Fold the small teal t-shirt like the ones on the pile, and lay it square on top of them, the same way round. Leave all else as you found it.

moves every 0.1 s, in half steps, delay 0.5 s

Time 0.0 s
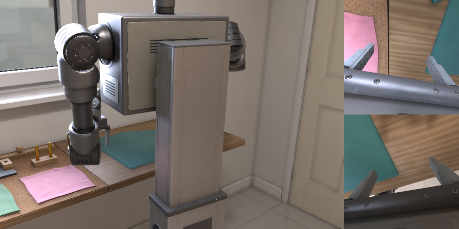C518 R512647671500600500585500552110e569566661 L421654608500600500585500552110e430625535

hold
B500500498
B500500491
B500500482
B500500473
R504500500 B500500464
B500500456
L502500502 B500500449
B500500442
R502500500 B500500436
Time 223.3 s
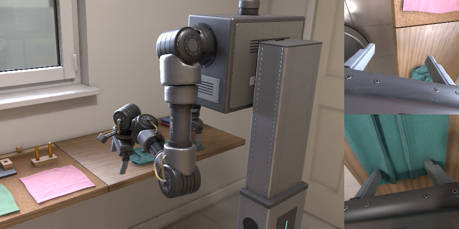C518 R527673674500600500440500580092e574565678 L452649566479593531462463585107e508628495

R527502523
R527502523
R527502523
R527502523
R525502524
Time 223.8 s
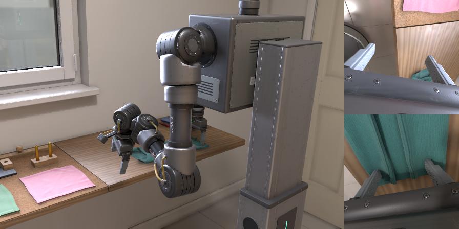C518 R533673679500600500440500580092e579564680 L452649566479593531462463585107e508628495

R525502524
R525502524
R524502522
R524502522
R524502522
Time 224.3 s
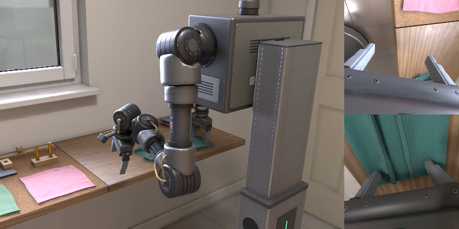C518 R539673684500600500440500580092e585563682 L452649566479593531462463585107e508628495

R524502522
R522502522
R520502520
R520502518
R522502518
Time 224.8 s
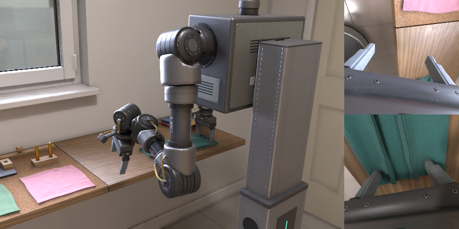C518 R545673689500600500440500580092e589562683 L452649566479593531462463585107e508628495

R520502518
R520502518
R518502516
R516504514
R515502512
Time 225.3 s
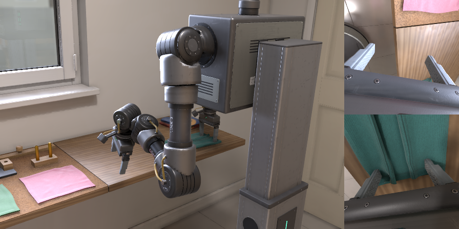C518 R550673693500600500440500580092e593562684 L452649566479593531462463585107e508628495

R515502512
R513502513
R511504511
R509502507
hold
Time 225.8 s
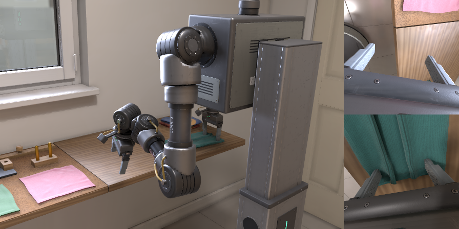C518 R554673697500600500440500580092e596561684 L452649566479593531462463585107e508627495

hold
hold
R500496500
R500490502
R500486502
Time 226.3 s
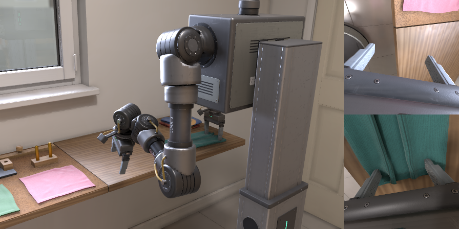C518 R556673699500600500440500580092e598561684 L452649566479593531462463585107e508627495

R500484502500502500496
R498484500500510500500
R498486500500518500491
R498488500500524500500
R498490502500528500494
R498490502500530500500
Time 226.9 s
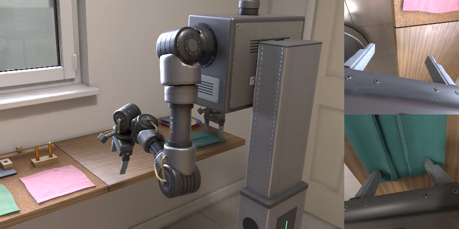C518 R556671699500600500441500580092e599560685 L452649566479593531462463585107e508628495

R498490502500530500494
R498490502500532500500
R498490504500534500494
R498490504500536500500
R498490504500536500493
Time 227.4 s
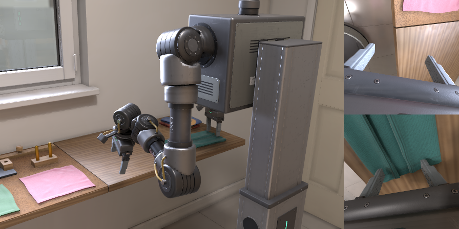C518 R556668699500600500456500590077e600559685 L452649566479593531462463585107e508628495

R498490502500536500500
R496492502500536500493
R496494500500538500500e498498500
R496498500500538500493
R496498502500538500500
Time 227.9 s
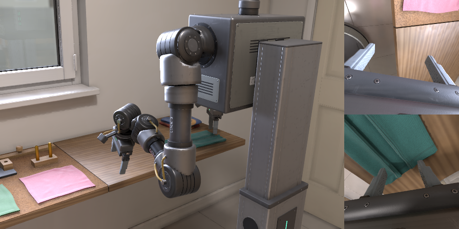C518 R555666700500600500484500599059e602559685 L452649566479593531462463585107e508627495

R498500502500538500493
R498500502500538500500
R498504502500538500493
R498506502500538500500
R498508502500538500500
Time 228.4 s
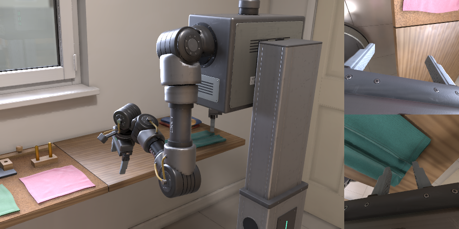C518 R555664701500600500516500599044e602559685 L452649566479593531462463585107e508627495

R496508502500538500500
R498508502500536500500
R500508502500534500500
R500510504500534500500
R500510502500532500500
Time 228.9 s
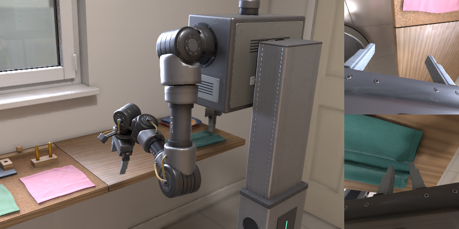C518 R554665701500600500547500588030e602562684 L452649566479593531462463585107e508627495

R500512500500530500500
R498512502500520500500
R496512502500510500500
R496510502
R498510502
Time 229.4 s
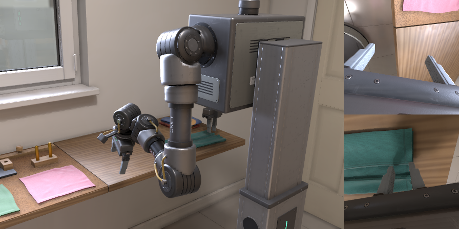C518 R554667702500600500572500570030e602565683 L452649566479593531462463585107e508627495

hold
R500502500
hold
hold
R500500500
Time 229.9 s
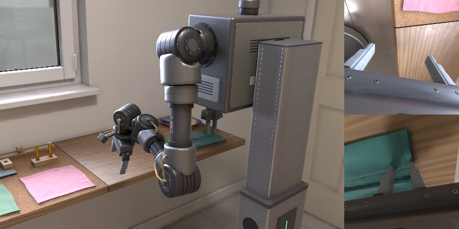C518 R553670703500600500580500560030e600568682 L452649566479593531462463585107e508627495

R500502500
R500504500
R500504500
R500504500
R500504498
R500504498
R500504500
R500504500
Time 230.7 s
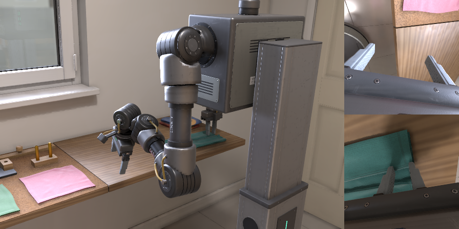C518 R553671703500600500580500560030e600569682 L452649566479593531462463585107e508627495

R500504500
R500504500
R500504500
R500504500500500500497
R498506498
